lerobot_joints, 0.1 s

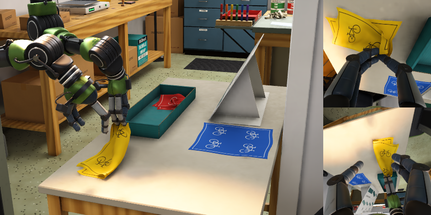R joints -5 -14 113 7 -57 -162, 450 -133 172, 4 32 -95, -99 13 0, 64, tips 0 -41 145, 12 41 147, -12 40 146. L joints -28 -1 93 -32 -101 -64, 436 86 103, 10 -13 -99, 1 99 -13, 0, tips 0 9 145, 12 -3 146, -12 -3 147. Torso joints 795. Base. Camera 1006 -1127 621, -32 89 -34, 94 33 -1
{"right_j1.pos": -4.8, "right_j2.pos": -13.8, "right_j3.pos": 113.5, "right_j4.pos": 7.4, "right_j5.pos": -56.7, "right_j6.pos": -162.4, "right_grip.pos": 51, "right_thumb_x.pos": 0.0, "right_thumb_y.pos": -40.8, "right_thumb_z.pos": 145.5, "right_index_x.pos": 11.5, "right_index_y.pos": 40.6, "right_index_z.pos": 146.8, "right_middle_x.pos": -11.5, "right_middle_y.pos": 40.2, "right_middle_z.pos": 146.5, "left_j1.pos": -27.8, "left_j2.pos": -1.0, "left_j3.pos": 92.6, "left_j4.pos": -31.6, "left_j5.pos": -101.4, "left_j6.pos": -64.1, "left_grip.pos": 0, "left_thumb_x.pos": 0.0, "left_thumb_y.pos": 9.5, "left_thumb_z.pos": 145.0, "left_index_x.pos": 11.5, "left_index_y.pos": -2.9, "left_index_z.pos": 146.0, "left_middle_x.pos": -11.5, "left_middle_y.pos": -2.5, "left_middle_z.pos": 146.5, "t1.pos": 795.0, "forward.pos": 0.0, "left.pos": 0.0, "turn_left.pos": 0.0}

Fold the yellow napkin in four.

{"right_j1.pos": -11.3, "right_j2.pos": -16.4, "right_j3.pos": 113.7, "right_j4.pos": -1.9, "right_j5.pos": -55.0, "right_j6.pos": -154.2, "right_grip.pos": 35, "right_thumb_x.pos": 0.0, "right_thumb_y.pos": -29.0, "right_thumb_z.pos": 145.5, "right_index_x.pos": 11.5, "right_index_y.pos": 28.8, "right_index_z.pos": 146.8, "right_middle_x.pos": -11.5, "right_middle_y.pos": 28.4, "right_middle_z.pos": 146.5, "left_j1.pos": -27.7, "left_j2.pos": 0.8, "left_j3.pos": 87.9, "left_j4.pos": -32.0, "left_j5.pos": -100.4, "left_j6.pos": -63.6, "left_grip.pos": 0, "left_thumb_x.pos": 0.0, "left_thumb_y.pos": 2.9, "left_thumb_z.pos": 142.7, "left_index_x.pos": 11.5, "left_index_y.pos": 1.6, "left_index_z.pos": 143.9, "left_middle_x.pos": -11.5, "left_middle_y.pos": 3.2, "left_middle_z.pos": 144.2, "t1.pos": 795.0, "forward.pos": 0.0, "left.pos": -0.1, "turn_left.pos": 0.0}
